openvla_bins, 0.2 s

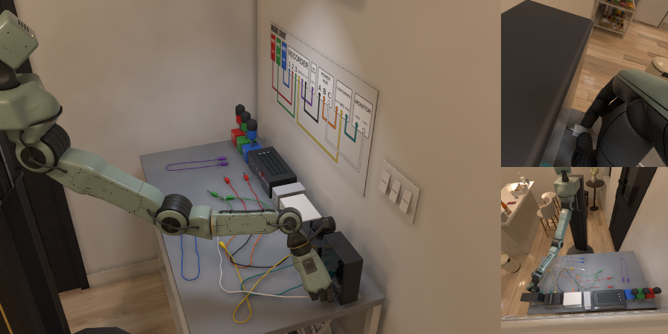R 232 385 1414, 31 70 64, 21 61 -76, 0, tips 22 42 129, 24 66 132, 8 54 76, -14 51 68. Base. Camera 1894, -1 -85 -52

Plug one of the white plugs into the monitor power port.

129 128 128 128 128 128 1 128 128 128 128 128 128 128 128 128 128 128 128 128 128 128
